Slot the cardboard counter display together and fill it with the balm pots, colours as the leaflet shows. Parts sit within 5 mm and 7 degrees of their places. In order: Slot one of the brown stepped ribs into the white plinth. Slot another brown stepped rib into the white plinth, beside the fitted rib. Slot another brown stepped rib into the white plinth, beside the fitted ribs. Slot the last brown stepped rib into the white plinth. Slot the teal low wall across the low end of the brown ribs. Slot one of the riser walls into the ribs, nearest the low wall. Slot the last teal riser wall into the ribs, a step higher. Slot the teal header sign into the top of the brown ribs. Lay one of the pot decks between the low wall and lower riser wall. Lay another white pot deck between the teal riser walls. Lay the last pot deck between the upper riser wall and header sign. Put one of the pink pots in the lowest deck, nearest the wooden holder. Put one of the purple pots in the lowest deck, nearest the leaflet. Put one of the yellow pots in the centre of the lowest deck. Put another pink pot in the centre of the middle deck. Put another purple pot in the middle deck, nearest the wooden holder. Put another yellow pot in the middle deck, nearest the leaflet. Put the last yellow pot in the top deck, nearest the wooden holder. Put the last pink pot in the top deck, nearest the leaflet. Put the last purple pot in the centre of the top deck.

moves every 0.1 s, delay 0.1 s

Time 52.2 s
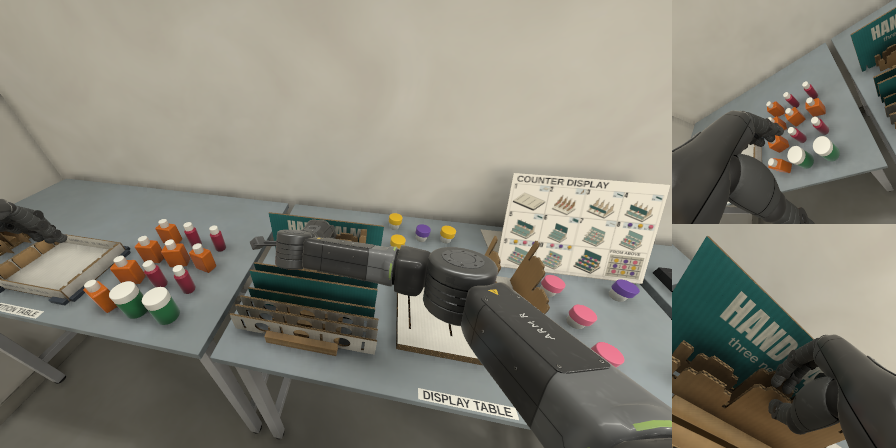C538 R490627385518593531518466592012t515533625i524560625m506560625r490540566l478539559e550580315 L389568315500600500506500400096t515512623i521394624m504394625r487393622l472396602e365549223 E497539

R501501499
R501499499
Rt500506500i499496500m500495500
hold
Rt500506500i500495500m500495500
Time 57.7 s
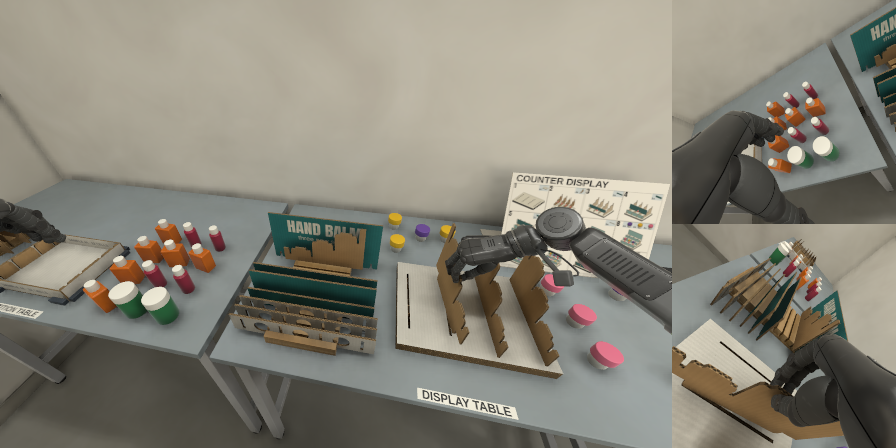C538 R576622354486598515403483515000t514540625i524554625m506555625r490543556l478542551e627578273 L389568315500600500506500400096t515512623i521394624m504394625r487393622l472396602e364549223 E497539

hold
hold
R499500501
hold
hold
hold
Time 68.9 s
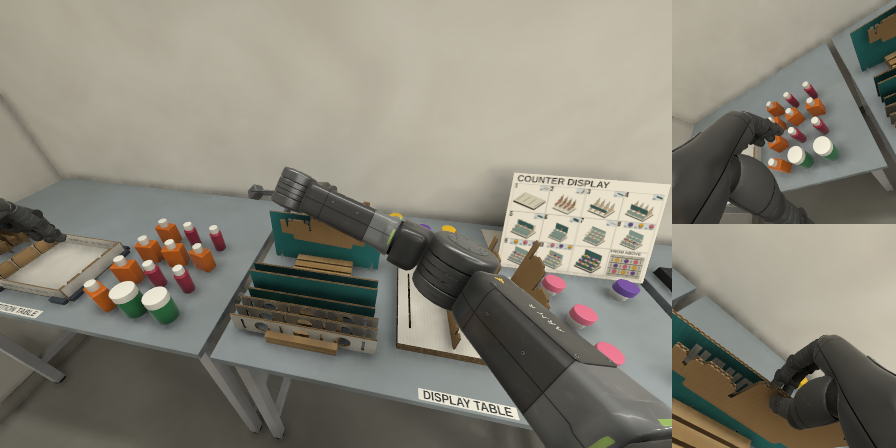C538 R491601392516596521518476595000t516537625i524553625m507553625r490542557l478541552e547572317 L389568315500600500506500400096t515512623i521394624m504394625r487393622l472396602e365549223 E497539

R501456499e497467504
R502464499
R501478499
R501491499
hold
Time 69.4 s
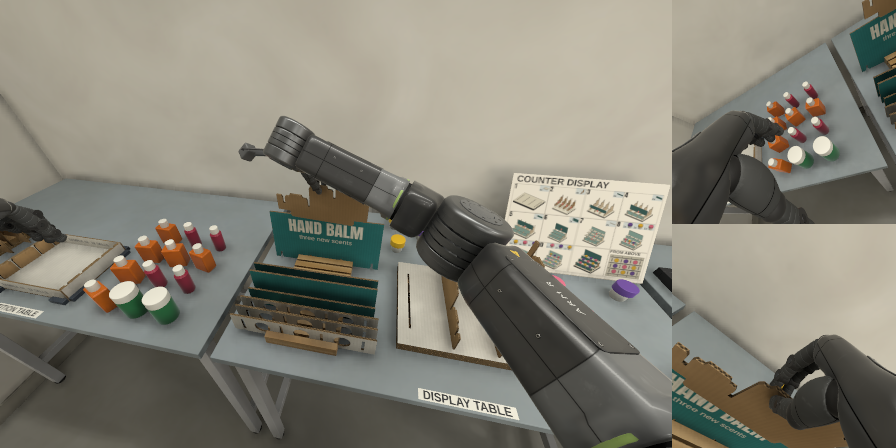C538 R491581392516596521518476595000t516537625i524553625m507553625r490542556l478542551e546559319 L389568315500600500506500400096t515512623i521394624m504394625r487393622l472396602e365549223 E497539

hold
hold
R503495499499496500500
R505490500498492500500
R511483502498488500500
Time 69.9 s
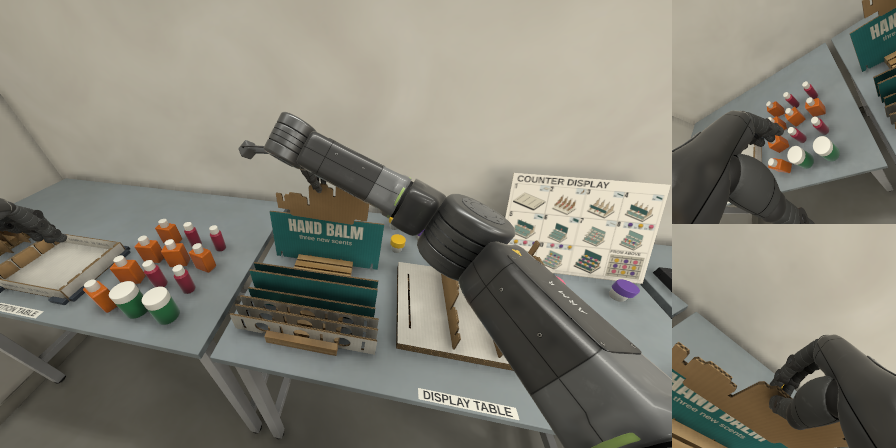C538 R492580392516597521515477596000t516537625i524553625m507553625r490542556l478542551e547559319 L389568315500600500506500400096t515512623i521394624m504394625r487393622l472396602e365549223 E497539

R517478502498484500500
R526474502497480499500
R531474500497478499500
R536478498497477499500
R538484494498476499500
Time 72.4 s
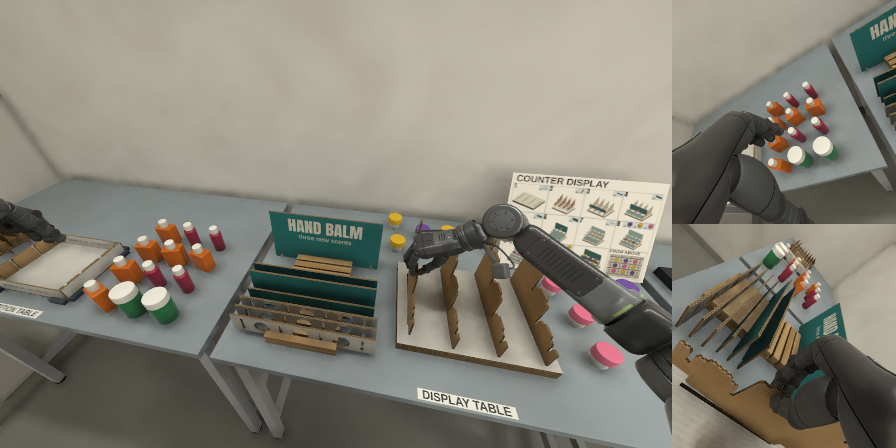C538 R552621359486597517402483515000t516538624i523554625m507553625r490543556l478542551e617587282 L389568315500600500506500400096t515512623i521394624m504394625r487393622l472396602e364549223 E497539

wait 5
R500500501499498499500t500515494
R500501501499496499500
hold
R501501500500499499500
hold
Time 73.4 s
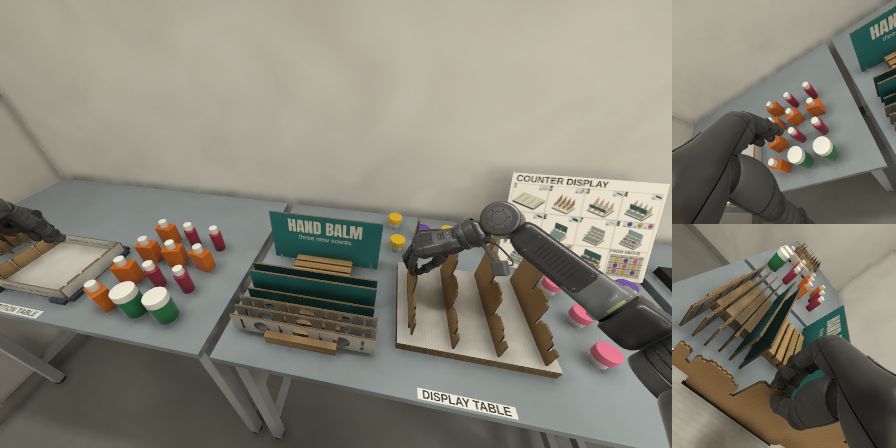C538 R551622359486598516402485511000t516538624i523554625m507553625r490543556l478542551e616587284 L389568315500600500506500400096t515512623i521394624m504394625r487393622l472396602e364549223 E497539

hold
R500499499
R500500499
R501501499500500501500
R502502499
R501502499
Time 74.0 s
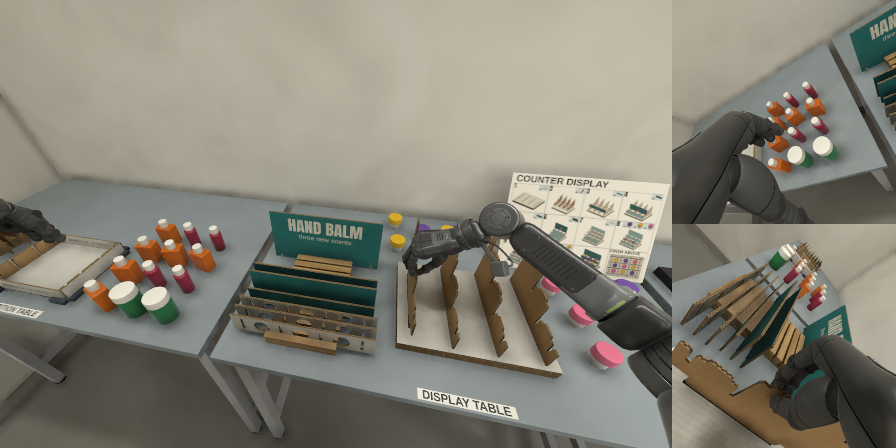C538 R551622359487598516402485511000t516538624i523554625m507553625r490543556l478542551e616587284 L389568315500600500506500400096t515512623i521394624m504394625r487393622l472396602e364549223 E497539

R501503499
R500504499
R500504500
R500505500
R501505500
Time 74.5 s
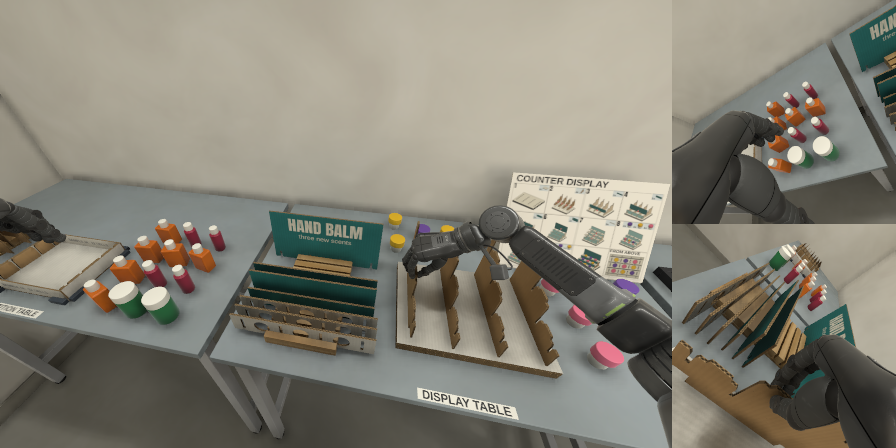C538 R552624359486598516402484511000t516538624i523554625m507553625r490543556l478542551e616588284 L389567315500600500506500400096t515512623i521394624m504394625r487393622l472396602e364549223 E497539

R501506499
R501505499
R501506500
R501505500
R501504500t499515495i500495499m499495498
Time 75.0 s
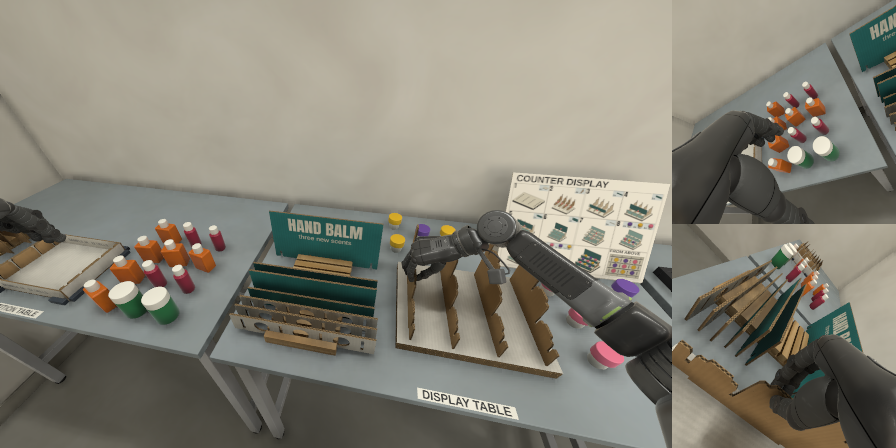C538 R552627359486598516402485511000t516538624i523554625m507553625r490543556l478542551e616589283 L389567315500600500506500400096t515512623i521394624m504394625r487393622l472396602e364549223 E497539

hold
R500500500
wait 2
Rt499508498i499497499m500497499
Rt501500500i499500500m500499500
Rt500499500i500501500m500501500
Rt500499500i500502500m500502500
Rt500499500i500503500m500503500
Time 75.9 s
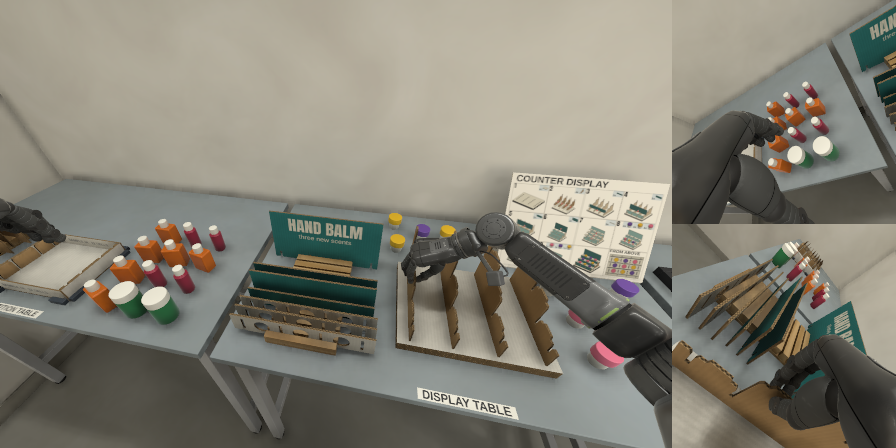C538 R552628359486598516402485511004t516536625i524555626m506554626r490543556l478542551e616590283 L389567315500600500506500400096t515512623i521394624m504394625r487393622l472396602e364549223 E497539

Rt500498500i500503500m500503500
Rt500495500i500506500m500506500r500498503l500499503
Rt500498500i500504500r500497504
Rr500498507l501498506
hold
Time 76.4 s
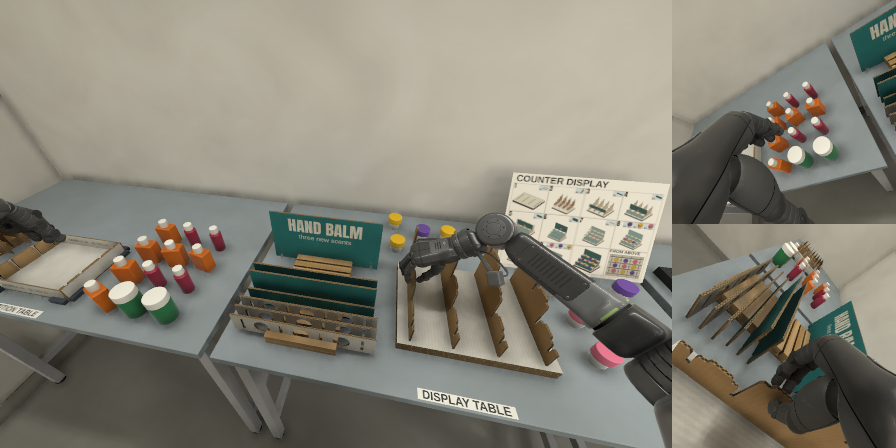C538 R552628359486598516402485511013t515532625i524561626m506560626r490541559l478541553e616590283 L389567315500600500506500400096t515512623i521394624m504394625r487393622l472396602e364549223 E497539

R501496499r500500504l500500503
R501491499r500500502l500500502
R501485500r500500502l500500502
R501480500
R501482500
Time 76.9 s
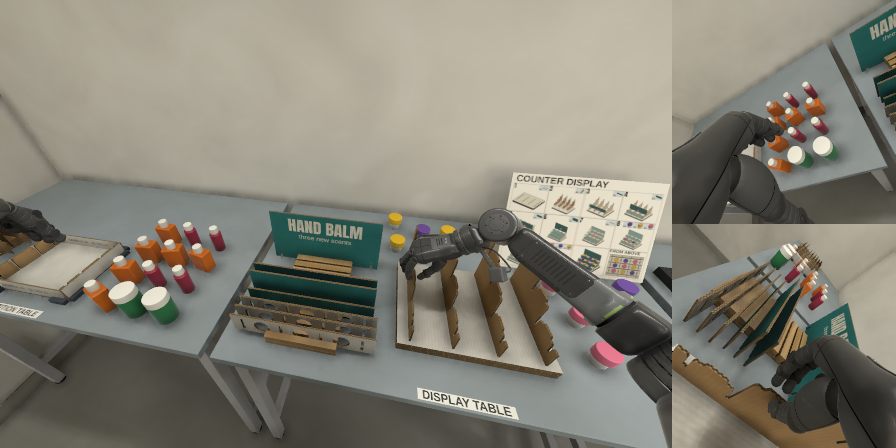C538 R552625359486598516402484511013t515533625i524561626m506561626r490540565l478539559e616589283 L389567315500600500506500400096t515512623i521394624m504394625r487393622l472396602e364549223 E497539

hold
hold
hold
hold
hold
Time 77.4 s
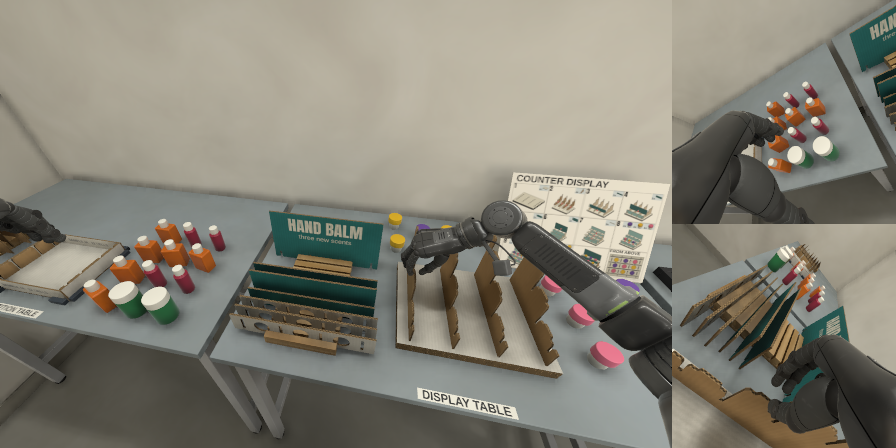C538 R552621359486598516402485511013t515533625i524561626m506561626r490540566l478539559e616587284 L389568315500600500506500400096t515512623i521394624m504394625r487393622l472396602e364549223 E497539

Rt499495500i500507501m500497497
Rt499482502i498521503m499486485
Rt499467501i495534501m499481466
Rt500463498i492535497m500487458
Rt501473496i494523495m501498467
Ri496510497m501502484
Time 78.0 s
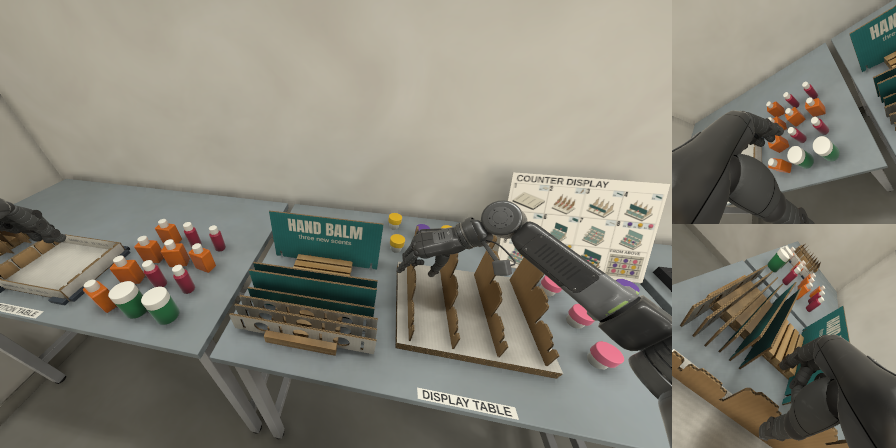C538 R552621359486598516402485511051t514502626i519595627m505541591r490540566l478539559e616587284 L389567315500600500506500400096t515512623i521394624m504394625r487393622l472396602e364549223 E497539

hold
hold
R496483499t500507501i500498501e502492502
R491466498t500513501i500492501e502486506
R481452496500501500500t500515501i500489501
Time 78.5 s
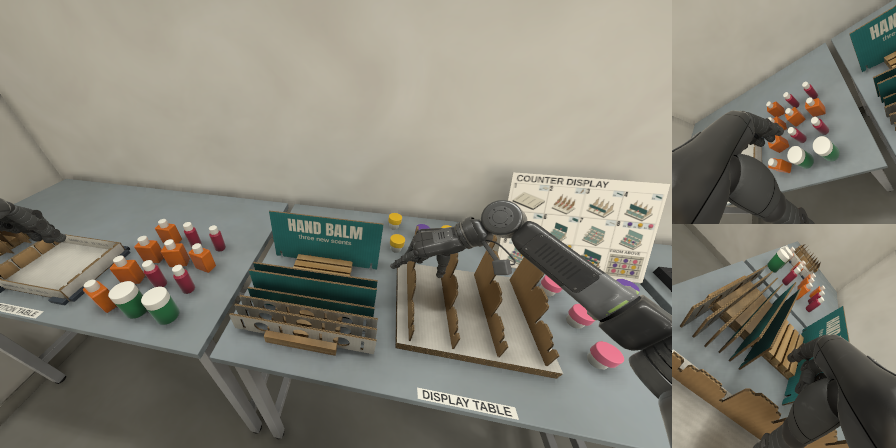C538 R552621359486598516402485511071t515489623i515605624m506543575r490540566l478539559e616586284 L389567315500600500506500400096t515512623i521394624m504394625r487393622l472396602e364549223 E497539

R471449494499504499500t500512500i500489500
R461446493498512495500t500512500
R456449492495520490500t500514500i500492499
R453456492494526489500t500514500i500488500
R453462494493528491500t500511500i500487500
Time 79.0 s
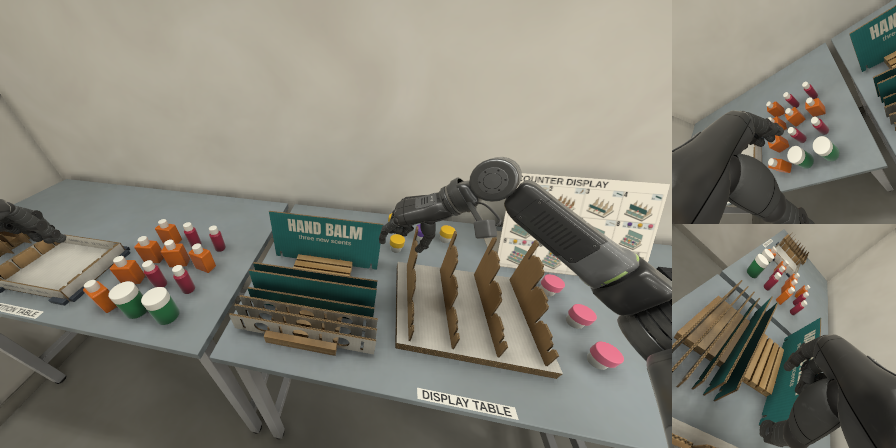C538 R536595356496599514404492526039t515512624i515589625m506543575r490540566l478539559e612577294 L389568315500600500506500400096t515512623i521394624m504394625r487393622l472396602e364549223 E497539

R456469495493529493500t500509500i500488500
R457475495493530495500t500508500i500488500
R460482495494530497500t500508500i500488500
R463489495495530499500t500510500i500488500
R465495496497530500500t500501499i500498499
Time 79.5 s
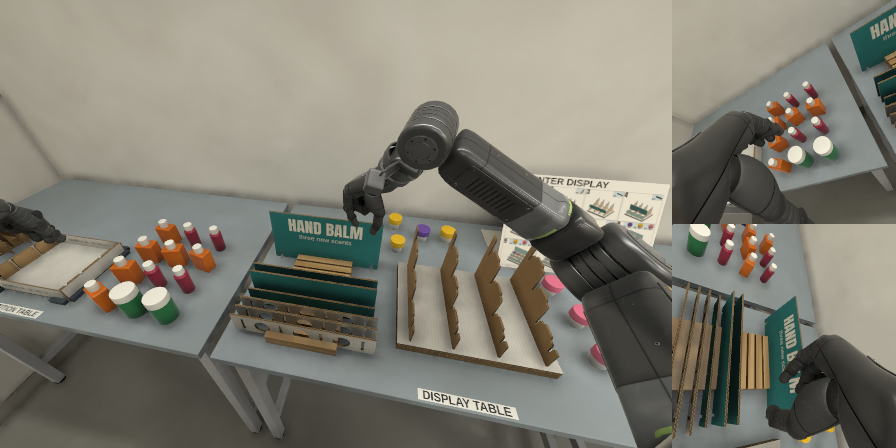C538 R514580353511599500429508570014t515527625i515569625m506543575r490540566l478539559e592564311 L389568315500600500506500400096t515512623i521394624m504394625r487393622l472396602e364549222 E497539

R467501496498531502500t500506498i501494498m500500498r500500499l501500499
R469508496500530503500t499503500i500496500m500500499r500500501l501500500
R472514497502530503500t500503500i500497500r499500500e466500508
R475522497505530503500t501506498i501494498m500500498r500500498l500500498e468502506
R477528497507530503500t500500501i500499500m500500501r500499500l500500501e474499504
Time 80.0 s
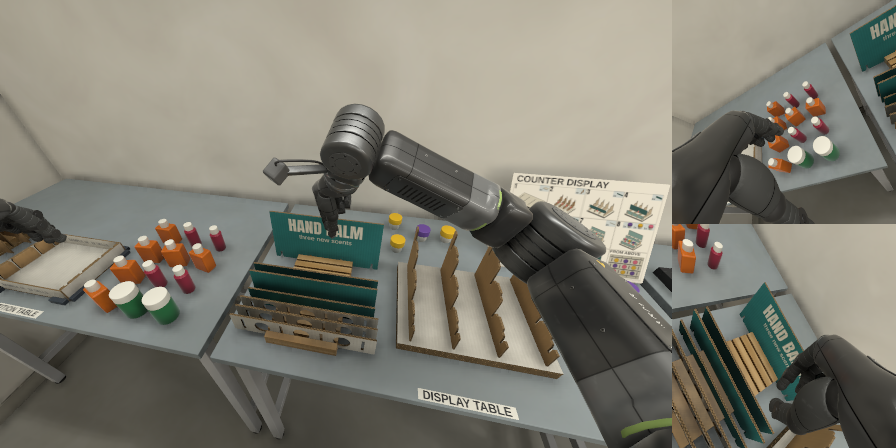C538 R497582351506600492474509596002t515534624i516560625m506543573r490540566l479539559e573561318 L389568315500600500506500400096t515512623i521394624m504394625r487393622l472396602e365549223 E497539

R479537497509529502500t500502500i500498500m500500501r501500500l500500501e473491504
R483543498510528501500t500506498i500495499m500500498r500501498l500500499e472492503
R486555498512528500500t500499500i500503501m500500501r500500501l500499500e465508501
R488559498513526499500t500502500i500499500m500500501r500500501l500499500e461523498
R492560498511522497500t499495502i499504502r500500502l500500501
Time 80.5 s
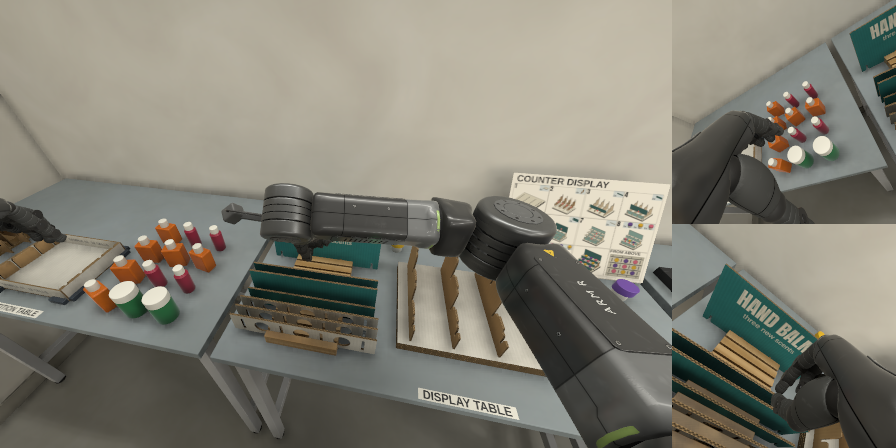C538 R487599351502600504519496598000t515540623i516555624m506543572r490541564l479539558e559561319 L389568315500600500506500400096t515512623i521394624m504394625r487393622l472396602e365549223 E497539

R495555498509517497500t500501500i500498500
R498545499507512498500t500497501i500502501
R500536498505508498500
R501520499503505499500
R501507499
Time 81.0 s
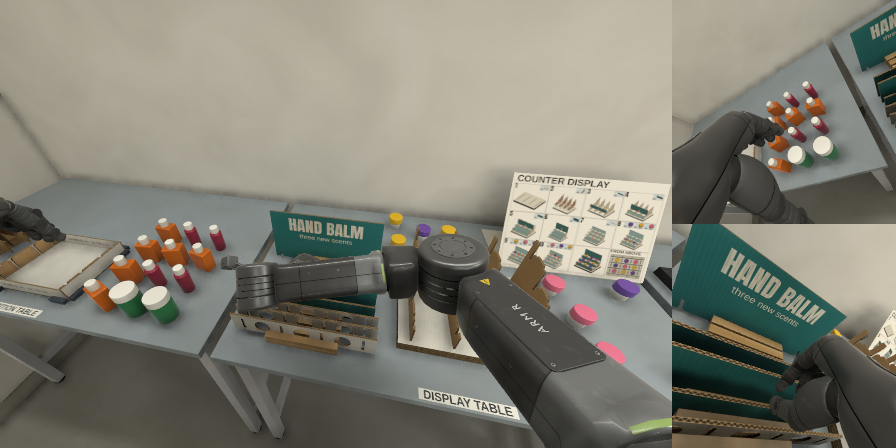C538 R484628351511598519549478585000t515536624i516558625m506543574r490540566l478539559e545575316 L390567315500600500506500400096t515512623i521394624m504394625r487393622l472396602e365549223 E497539

Rt500499500
hold
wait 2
R501504502
R502510503
R502515503e499516494
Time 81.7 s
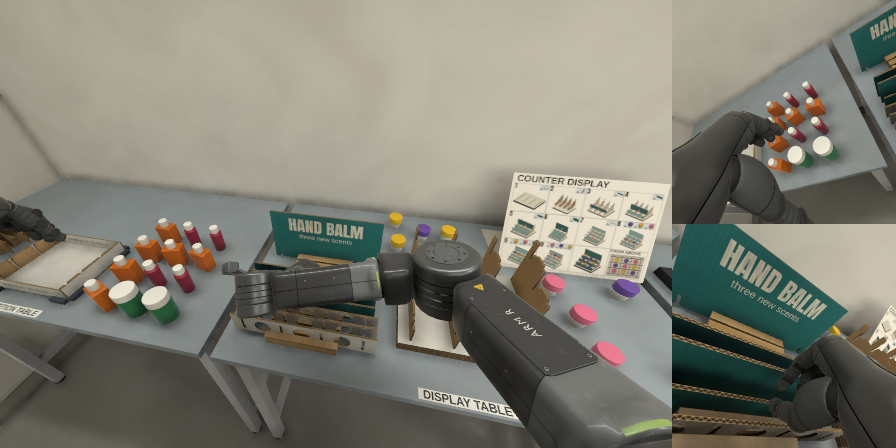C538 R484630351511597520550477583001t515535624i516559626m506543574r490540566l478539559e544577315 L389567315500600500506500400096t515512623i521394624m504394625r487393622l472396602e365549223 E497539

R502515502500499500500e499520493
R502515501e499516494
R501513500
R501510500
R501508500
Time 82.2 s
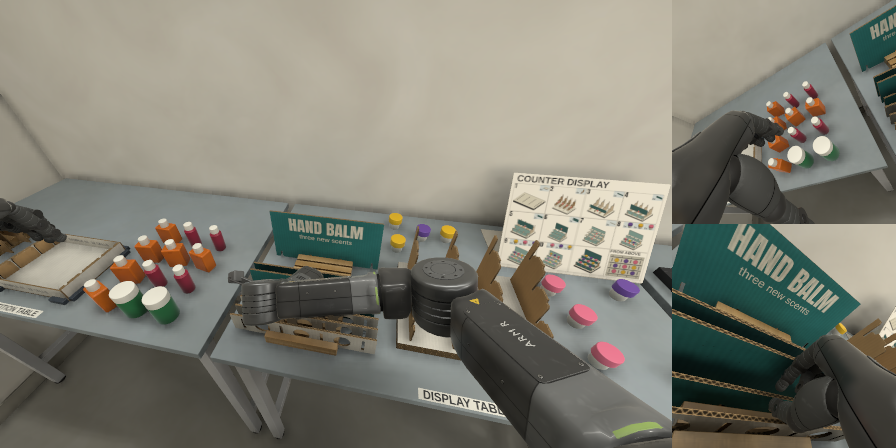C538 R484639352511597520550477584001t515535624i516559626m506543574r490540566l478539559e544584313 L389568315500600500506500400096t515512623i521394624m504394625r487393622l472396602e365549223 E497539

hold
R501501499
hold
Rt500505500i500495500
hold
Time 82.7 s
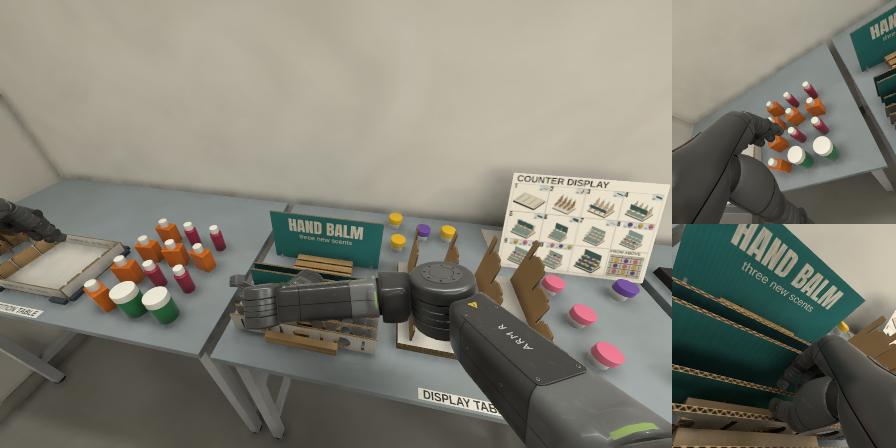C538 R484641353511597520550477584001t515535624i516559626m506543574r490540566l478539559e544586312 L389568315500600500506500400096t515512623i521394624m504394625r487393622l472396602e365549223 E497539

Rt500505500i500494500
Rt500502499i500496499
Rt501506498i502492497m500500499r500500499l501500499
Rt501511496i502489495m500500497r500500497l501500497
Ri502491496
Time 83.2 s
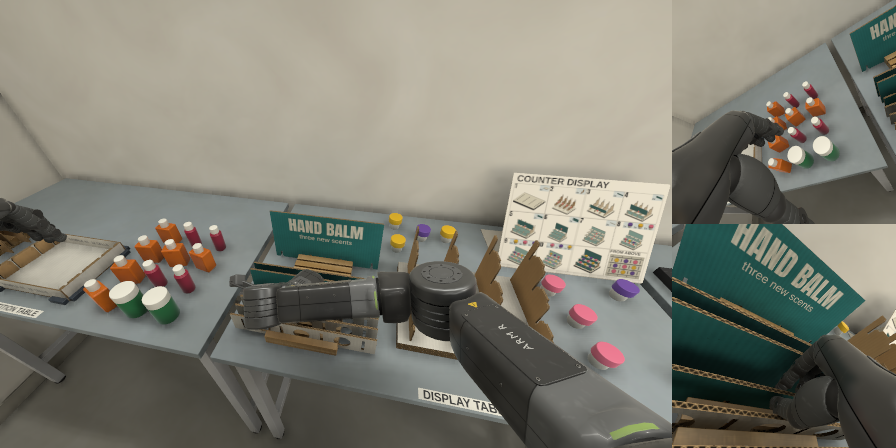C538 R484641353511597520550477584000t515537625i517554626m506543574r490540565l479539559e544586312 L389568315500600500506500400096t515512623i521394624m504394625r487393622l472396602e365549223 E497539

R501496499500499500500t501512496i501490497m500500497r500500497l501500497
R501494500499496500500m500500497r500500497
R501492500498493501500t502510497m500500497l500500498
R502492500498490501500m500500497r500500497l500500498
R502491499497488502500
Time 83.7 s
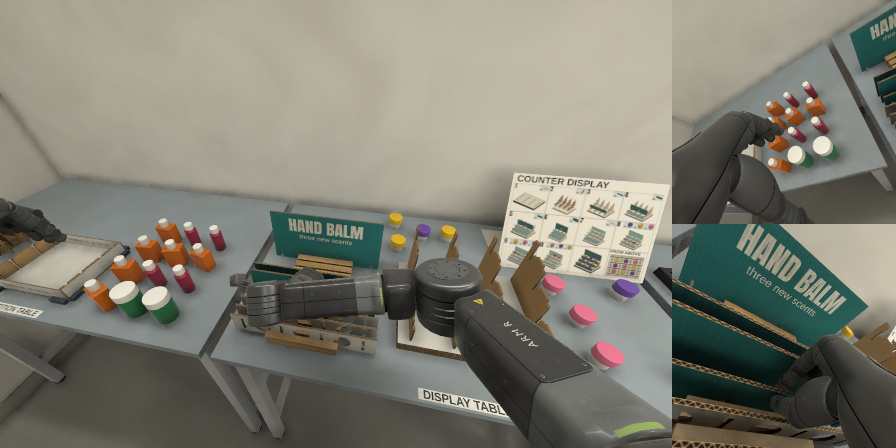C538 R484639353510598519545479587000t515539624i516554626m506544569r491540561l479539555e546584313 L389568315500600500506500400096t515512623i521394624m504394625r487393622l472396602e365549223 E497539

R502482500497489501500i502490496m500500497r500500497l500501498
R501468500498493501500
R500457499t501511496m500500497r499501498l500501498e504476508
R501454499
R501456499
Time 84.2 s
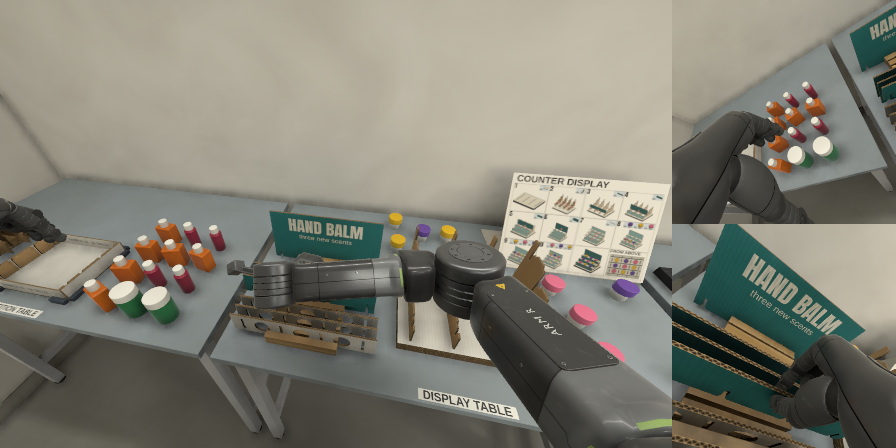C538 R484625352506598517533482593000t516539624i517554626m506544564r490541557l479540552e553578316 L389567315500600500506500400096t515512623i521394624m504394625r487393622l472396602e365549223 E497539

R501462500m500501499r500501499l500501499
R501473500
R501487500
Rr500502499
R501499499
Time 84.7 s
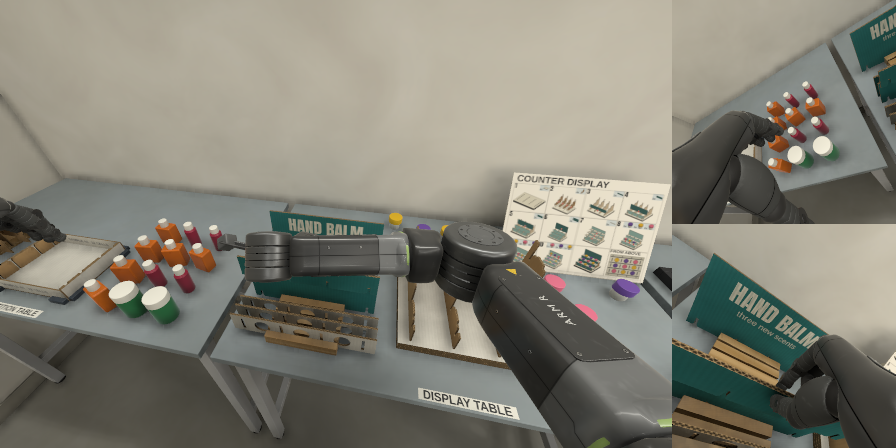C538 R484612353506598517533483593000t516539624i517554626m506545563r490542556l478541551e553570318 L389567315500600500506500400096t515512623i521394624m504394625r487393622l472396602e365549223 E497539

hold
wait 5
R511495498499500501500e509495501
R522492496498500501500e521486503
R536491495496500501500e535484502
R545493493495500502500e545486499
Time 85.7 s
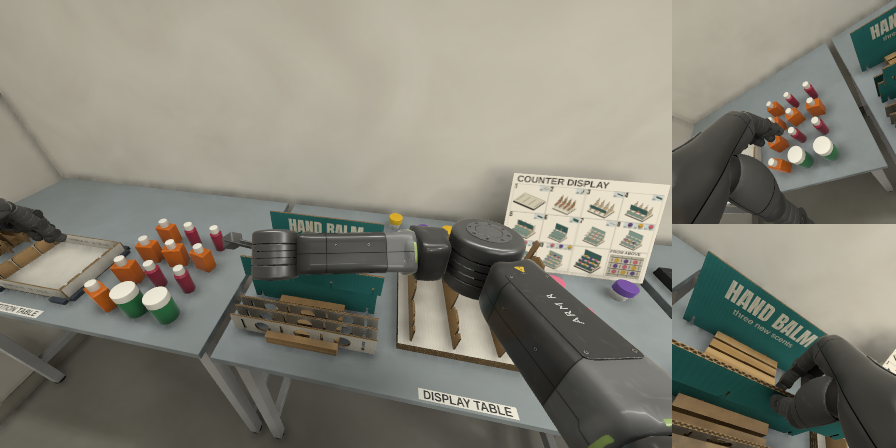C538 R487611352505599516533484593000t516539624i517554626m506545563r490543556l478541551e557568319 L389568315501600500506500400096t515512623i521394624m504394625r487393622l472396602e365549223 E497539

R555493492495500502500e555482495
R562495490495500502500e560484489
R565496488495500501500e563489483 Le500501499
R565496487494500501500e561493477
R565498487494500501500e562497470
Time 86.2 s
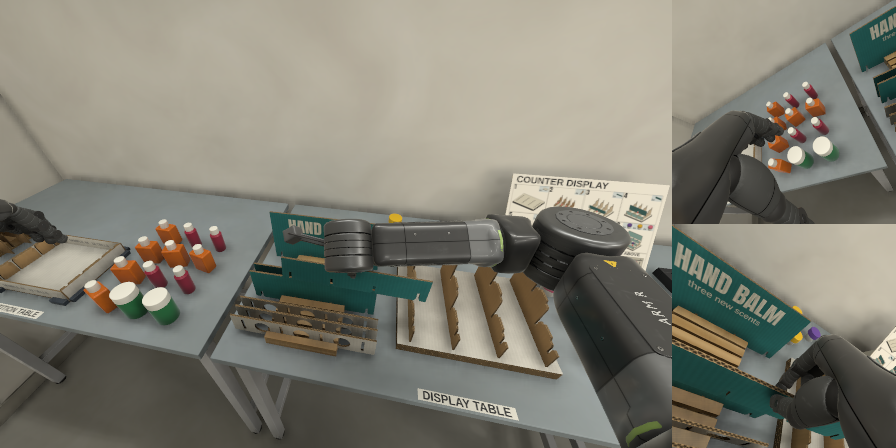C538 R512609348502600508533492594000t516539624i517554626m506545563r490543556l478541551e585561314 L389568315500600500506500400096t515512623i521394624m504394625r487393622l472396602e365549222 E497539

R565497487495501501500e561495464
R565500486495501501500
R566502486495500500500
R564502486495500500500
R565504484495500500500
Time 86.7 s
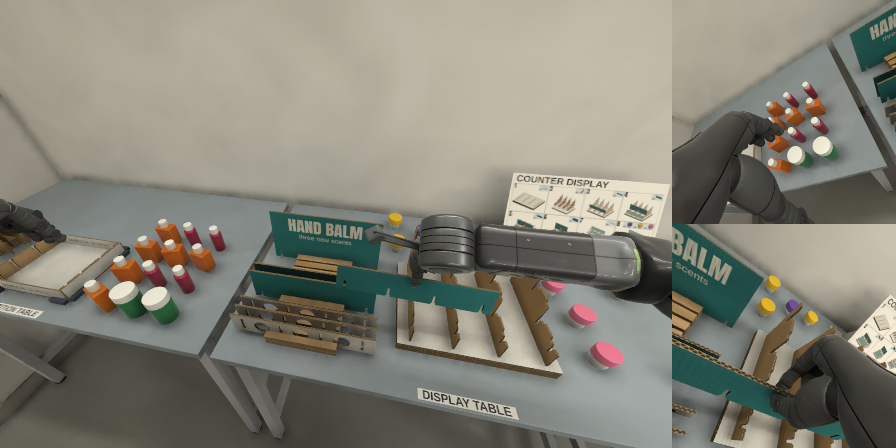C538 R547608340500600499533501594000t516539624i517554626m506545563r490543556l478541551e615559295 L389568315500600500506500400096t515512623i521394624m504394625r487393622l472396602e364549223 E497539

R563507483495500500500
R559510483495501499500
R550515486495501499500
R540520488495500499500
R525522493
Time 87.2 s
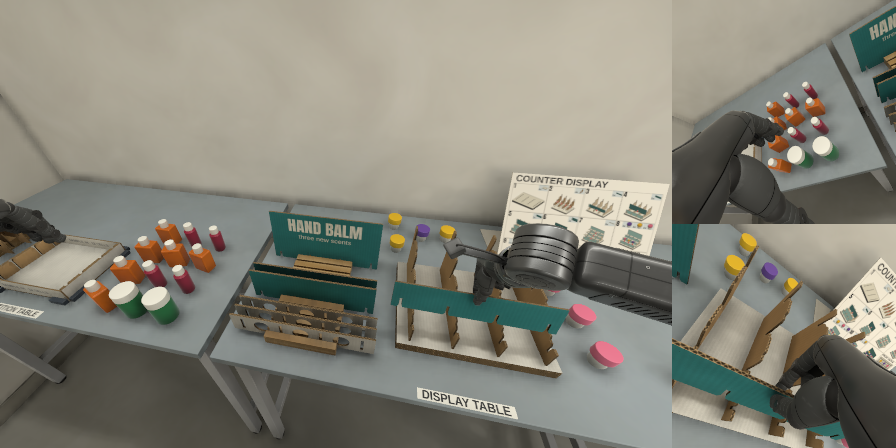C538 R575612333501600491534508594000t516539624i517554626m506545563r490543556l478541551e633558267 L389567315500600501506500400096t515512623i521394624m504394625r487393622l472396602e364549223 E497539

R513521496498500499500
R505513499
R502505500
hold
hold
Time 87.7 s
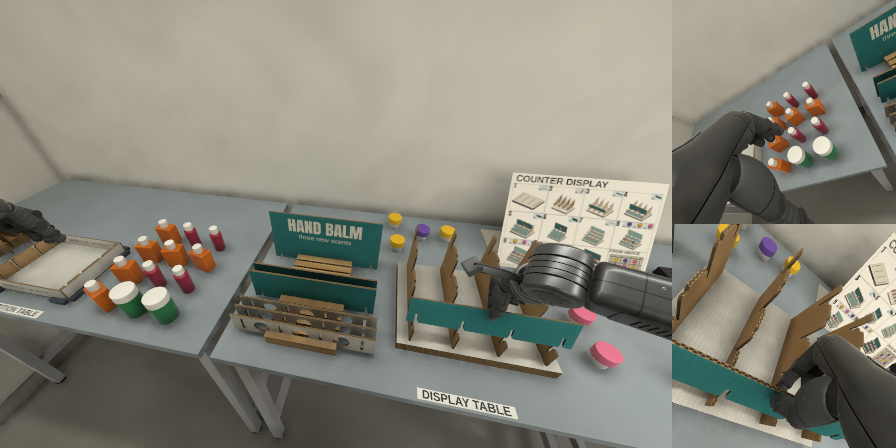C538 R584621330502599486534512593000t516539624i517554626m506545563r490543556l478541551e635559261 L389568315500600500506500400096t515512623i521394624m504394625r487393622l472396602e364549223 E497539

hold
hold
R499500502
hold
hold
hold
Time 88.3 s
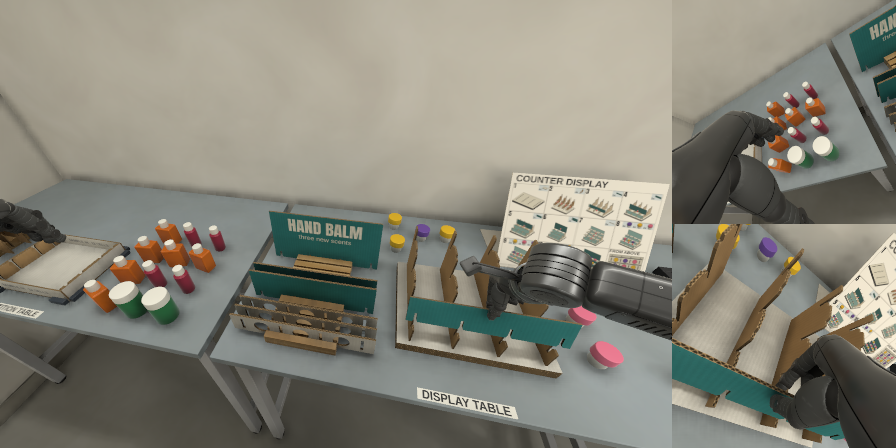C538 R584621330502599487534512593000t516539624i517554626m506545563r490543556l478541551e635559262 L389568315500600500506500400096t515512623i521394624m504394625r487393622l472396602e364549223 E497539

hold
R500502500
R500504500
R500506500499500500500
R499506500
R499506500
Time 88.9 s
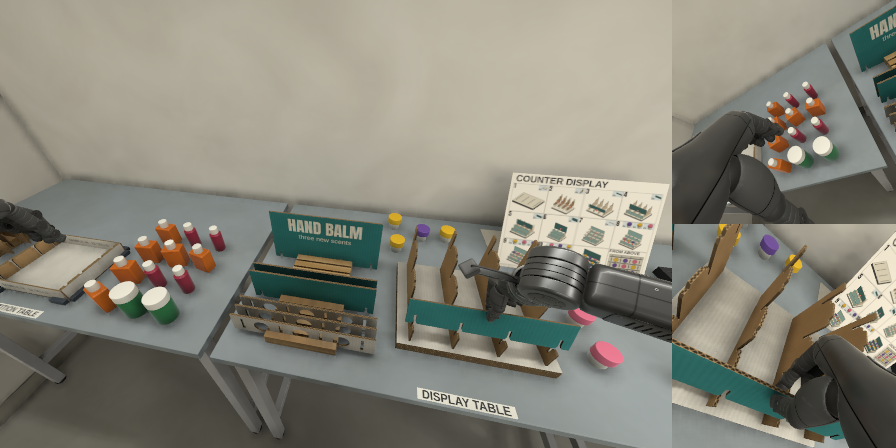C538 R584622330502599486534512593000t516539624i517554626m506545563r490543556l478541551e635559262 L389568315500600500506500400096t515512623i521394624m504394625r487393622l472396602e364549223 E497539

R500505501
R501505501
R500506500
R500506500
R500506500
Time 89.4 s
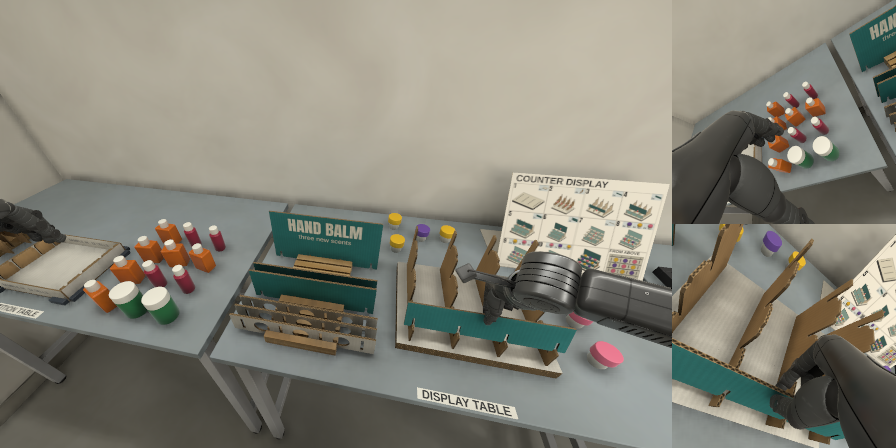C538 R584626330502599486534513593000t516539624i517554626m506545563r490543556l478541551e635560263 L389568315500600500506500400096t515512623i521394624m504394625r487393622l472396602e364549223 E497539

R501505500
R501506500
R501506500
R500506500
R500505501
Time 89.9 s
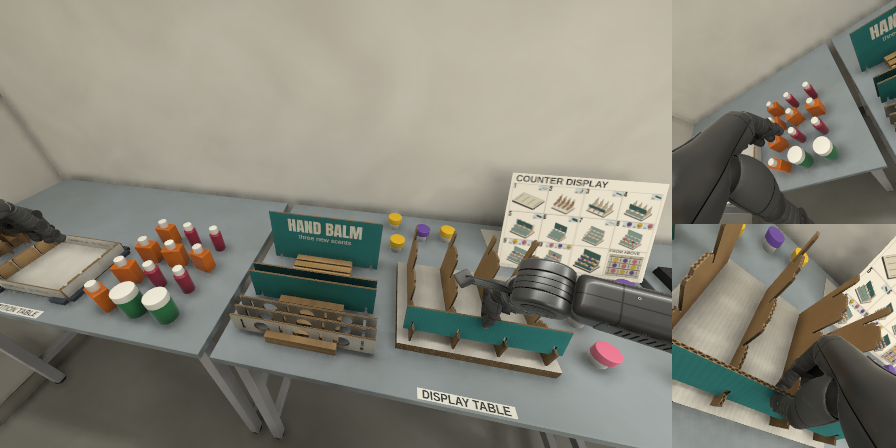C538 R584629330502599486534513593000t516539624i517554626m506545563r490543556l478541551e634561263 L389568315500600500506500400096t515512623i521394624m504394625r487393622l472396602e364549223 E497539

R500505501
R500504500499500500500
R499503497496500501500
R499501496494500501500
R499500496494499501500
